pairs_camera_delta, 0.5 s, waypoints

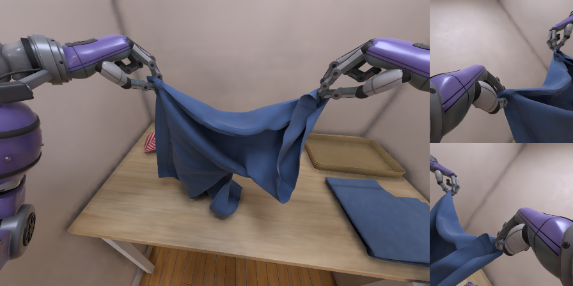R 218 -100 298, -39 23 89, -44 -90 4, 0, tips 18 45 122, 23 51 124, 6 53 125, -10 43 56. L -132 -127 329, 48 28 83, -54 84 3, 0, tips 18 -44 122, 24 -57 125, 6 -54 124, -10 -43 56. Base. Head 6 40. Camera 1333, 0 -76 -64

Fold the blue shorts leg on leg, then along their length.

R: position x=+63 y=+9 z=+0 rotation rx=-1.4 ry=+0.9 rz=-0.4 thumb thumb_x=+0 thumb_y=+15 thumb_z=-7 index index_x=-2 index_y=-8 index_z=-3 middle middle_x=+0 middle_y=-10 middle_z=-5 ring ring_x=+0 ring_y=+0 ring_z=+0 | L: position x=+77 y=+1 z=+3 rotation rx=-0.5 ry=+1.2 rz=+1.2 thumb thumb_x=+0 thumb_y=-15 thumb_z=-7 index index_x=-2 index_y=+9 index_z=-4 middle middle_x=+0 middle_y=+7 middle_z=-4 ring ring_x=+0 ring_y=+1 ring_z=+1 | base forward=+0 left=+0 turn_left=+0.0
